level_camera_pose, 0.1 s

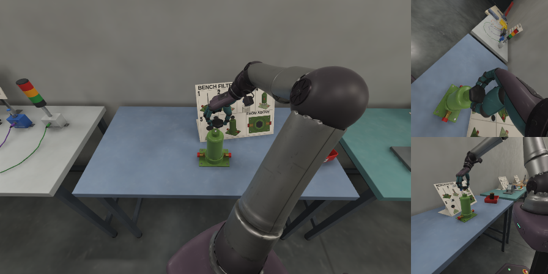R 51 498 547, 1 100 0, -100 1 4, 42, tips 15 18 124, 23 75 125, 6 75 125, -10 43 55, -22 42 51. Base. Camera 742, 0 73 68, 100 0 0
R513624387501600500400501504042t500500500i500500500m500500500r500500500l500500500 B500500500

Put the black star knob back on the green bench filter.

R511626387500600500400500501028t504538488i498481495m500481494
